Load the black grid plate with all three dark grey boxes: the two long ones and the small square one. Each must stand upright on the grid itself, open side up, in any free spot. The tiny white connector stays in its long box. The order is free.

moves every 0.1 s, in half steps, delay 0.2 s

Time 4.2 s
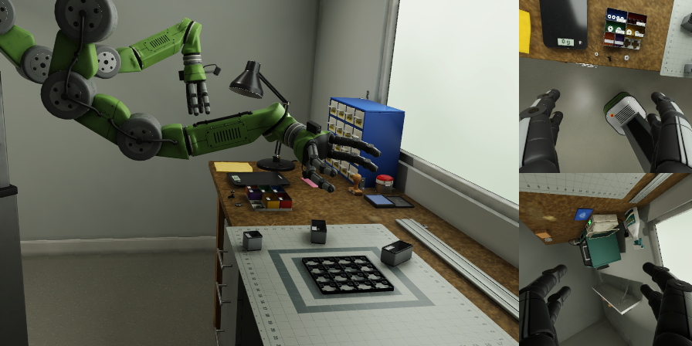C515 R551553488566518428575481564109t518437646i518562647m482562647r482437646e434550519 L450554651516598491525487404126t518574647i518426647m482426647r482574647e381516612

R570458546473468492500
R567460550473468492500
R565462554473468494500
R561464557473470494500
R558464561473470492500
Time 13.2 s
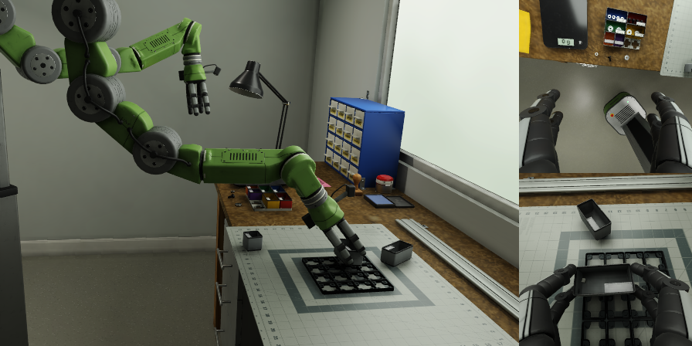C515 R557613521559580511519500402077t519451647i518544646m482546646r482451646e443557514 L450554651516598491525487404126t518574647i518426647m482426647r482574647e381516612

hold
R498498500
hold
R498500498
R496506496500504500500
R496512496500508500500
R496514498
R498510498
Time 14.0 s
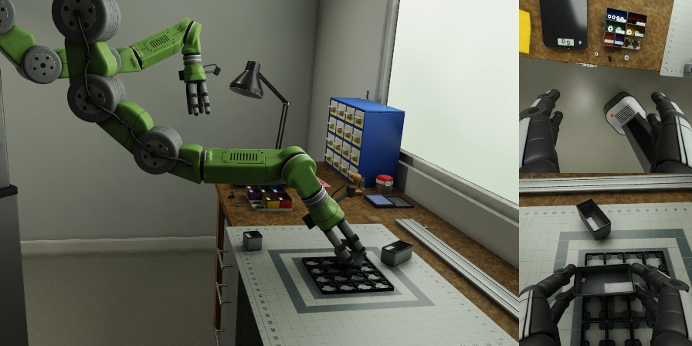C515 R557615521559580510516500401077t519451647i518544646m482546646r482451646e443557514 L450554651516598491525487404126t518574647i518426647m482426647r482574647e381516612

R496508498
R496508498
hold
Ri500490500
hold
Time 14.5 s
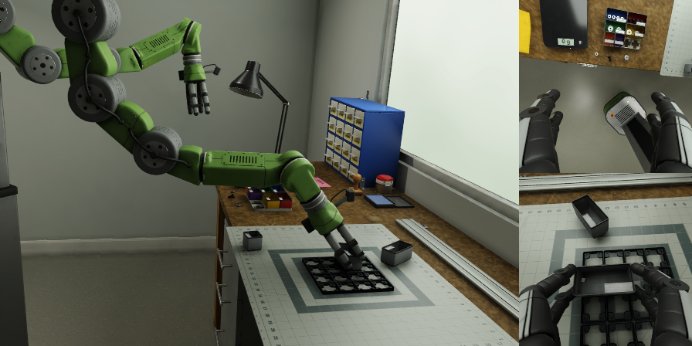C515 R557616521559580510515500401077t519450647i518544646m482546646r482451646e443557514 L450554651516598491525487404126t518574647i518426647m482426647r482574647e381516612

hold
R496500498
R496496498
hold
R494500497
R494504497
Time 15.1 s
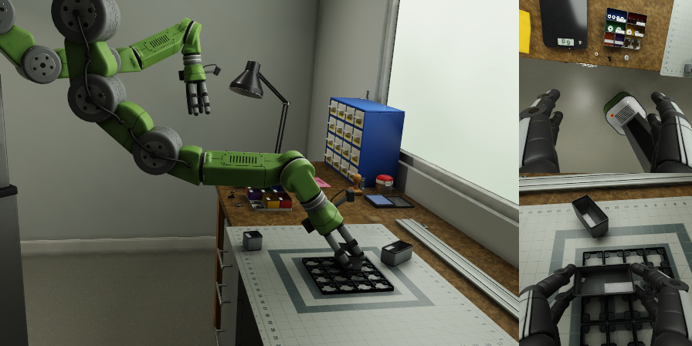C515 R557616521559580510515501401077t519451647i518544647m482546646r482451646e443557514 L450554651516598491525487404126t518574647i518426647m482426647r482574647e381516612

R496506496
R496508498
R496510498
hold
hold
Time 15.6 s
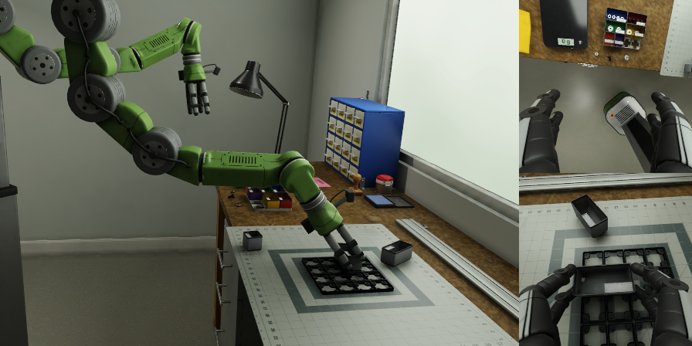C515 R557616521560580510515501401078t519451647i518544647m482546646r482451646e443557514 L450554651516598491525487404126t518574647i518426647m482426647r482574647e381516612

R496504498
R496500498
R494500499
hold
R494504497
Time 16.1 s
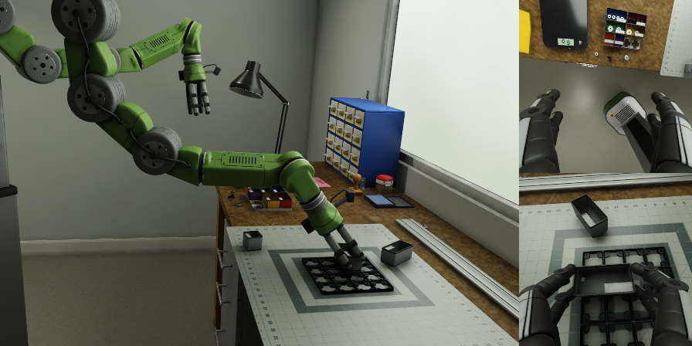C515 R557616521559580510515501401078t519451647i518544647m482546646r482451646e443557514 L450554651516598491525487404126t518574647i518426647m482426647r482574647e381516612

R494508497
R496510498498498502500
R496512498i501489499
Ri501489499
Ri501489499
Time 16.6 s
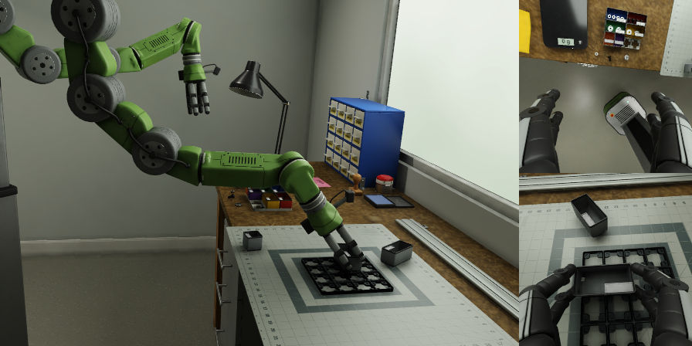C515 R557616520559580510516501401078t519450647i518544647m482546646r482451646e443557514 L450554651516598491525487404126t518574647i518426647m482426647r482574647e381516612

Ri501489499
hold
Rt499504500i501492500m501490500r501513500
R494512501t500501500i500497500m500497500r500504500
Rt500499500i500501500m500501500r500499500
Rt500499500i500501500m500501500r500499500
R498498500t500499500i500501500m500502500r500498500
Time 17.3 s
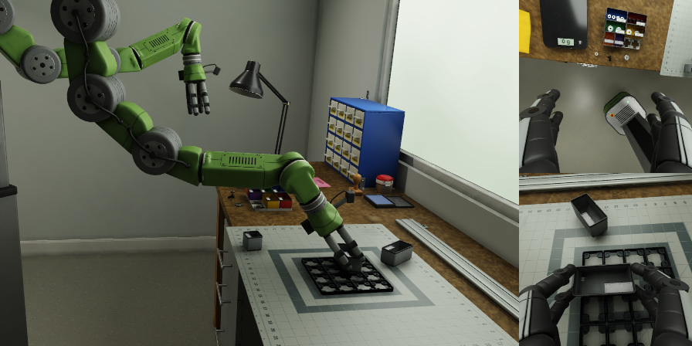C515 R557617520559580510516501401080t519449647i518545646m482547647r482450646e443557514 L450554651516598491525487404126t518574647i518426647m482426647r482574647e381516612

R498480500t500498500i500502500m500502500r500498500
R496460500t500495500i500507500m500507500r500495500
R490434503498500500500t500492500i500512500m500510500r500492500
R479422508498500502500t500495500r500494500
R452436521497496508500
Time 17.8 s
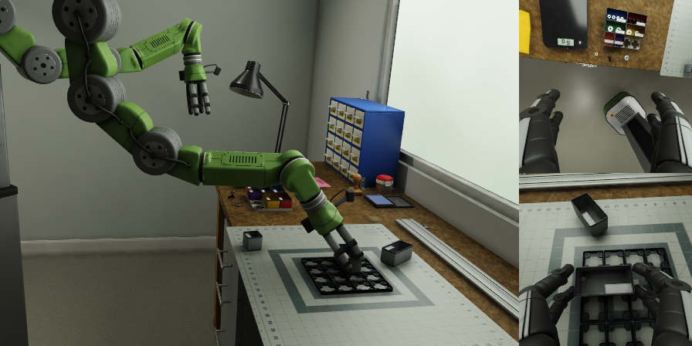C515 R556613520558581510516500401090t519445647i518551647m482552647r482446646e442556514 L450554651516598491525487404126t518574647i518426647m482426647r482574647e381516612

R423464533495492516500
R405486541494490521500
R401498541494490523500
R399504541494490523500e457506508
R401504541496490522500e460506506
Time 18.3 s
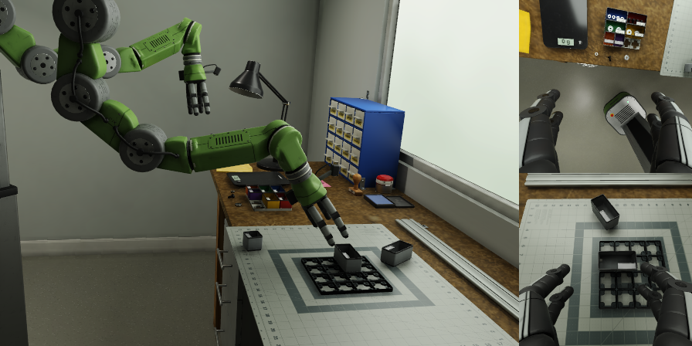C515 R540602528549587509521498402101t519441647i518559647m482558647r482441646e431556516 L450554651516598491525487404126t518574647i518426647m482426647r482574647e381516612

R401506541496490524500
R401508541494490525500
R405510539494490521500
R413510534496492518500
R430510529499494512500
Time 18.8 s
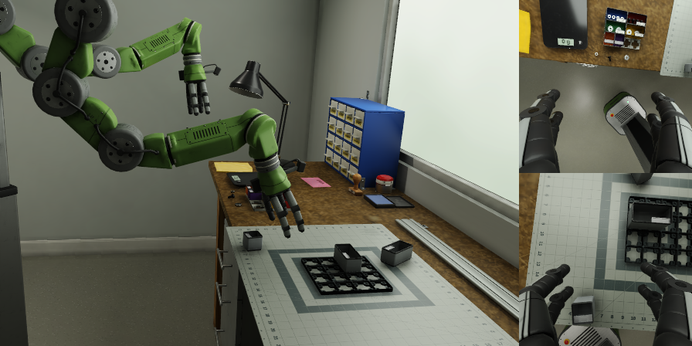C515 R512605539530595507531498405101t519441647i518559647m482558647r482441646e419557517 L450554651516598491525487404126t518574647i518426647m482426647r482574647e381516612

R452508521
R473506511500498504500
hold
hold
hold
